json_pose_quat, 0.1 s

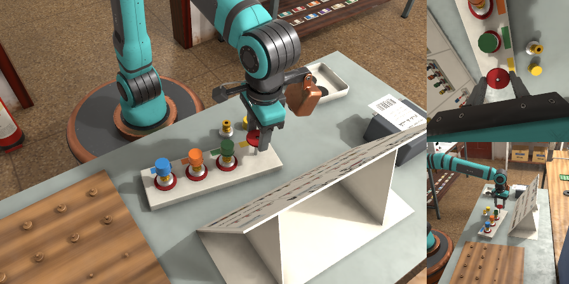R 663 -222 86, 0 0 -100, -80 59 0, 49. Camera 866 -693 664, -36 54 -76, 83 55 -1
{"arm": {"position": [0.663, -0.222, 0.086], "rotation": [0.000, 0.451, -0.893, -0.001], "gripper": 0.049}}

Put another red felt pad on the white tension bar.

{"arm": {"position": [0.662, -0.221, 0.075], "gripper": 0.039}}
